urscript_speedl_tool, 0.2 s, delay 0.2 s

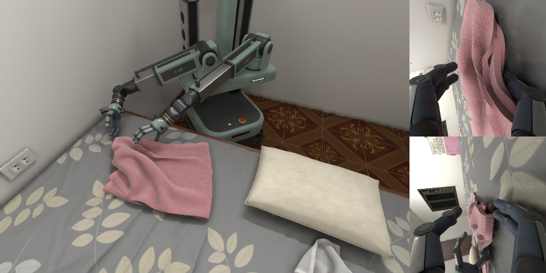R -458 714 716, 1 24 -97, 0 97 24, 55, tips 0 -37 145, 12 36 146, -12 35 146. L -283 717 631, -71 46 -53, 37 89 27, 71, tips 0 45 146, 12 -43 147, -12 -43 147. Camera 775, 1 73 69, 100 -1 0

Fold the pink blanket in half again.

speedl(in_tool([-0.005, -0.005, -0.002, 0.00, 0.00, 0.00]), a=5) # right
rq_move(142) # right
set_thumb([0.000, 0.000, 0.000]) # right
set_index([0.000, 0.000, 0.000]) # right
set_middle([0.000, 0.000, 0.000]) # right
speedl(in_tool([0.001, 0.003, -0.006, 0.07, 0.01, 0.01]), a=5) # left
rq_move(159) # left
set_thumb([0.000, -0.030, 0.000]) # left
set_index([0.000, 0.030, 0.000]) # left
set_middle([0.000, 0.030, 0.000]) # left
